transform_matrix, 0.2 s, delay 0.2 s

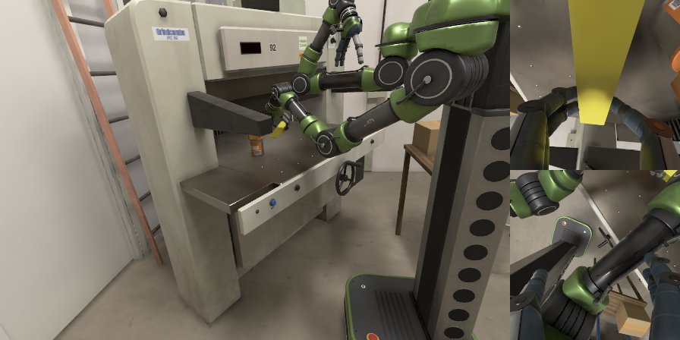R 243 -239 1319, 1 1 -100, 46 -89 0, 126, tips 0 -75 146, 12 74 147, -12 74 147. L 553 -361 1048, -15 -57 -81, 97 -25 0, 34, tips 0 25 145, 12 -26 147, -12 -26 147. Camera 343 890 1314, 27 -89 -36, -96 -25 -11
right matrix: 0.886 0.463 0.012 0.243 0.463 -0.886 0.008 -0.239 0.014 -0.002 -1.000 1.319; gripper: 0.126; thumb: 0.000 -0.075 0.146; index: 0.012 0.074 0.147; middle: -0.012 0.074 0.147
left matrix: 0.199 0.969 -0.146 0.553 0.782 -0.246 -0.572 -0.361 -0.590 0.000 -0.807 1.048; gripper: 0.034; thumb: 0.000 0.025 0.145; index: 0.012 -0.026 0.147; middle: -0.012 -0.026 0.147

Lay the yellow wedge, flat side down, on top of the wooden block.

right matrix: 0.886 0.463 0.013 0.243 0.463 -0.886 0.007 -0.239 0.015 -0.001 -1.000 1.319
left matrix: 0.042 0.999 -0.026 0.613 0.808 -0.049 -0.587 -0.362 -0.588 0.003 -0.809 1.145; gripper: 0.019; thumb: 0.000 0.001 0.136; index: 0.012 -0.007 0.140; middle: -0.012 -0.004 0.139
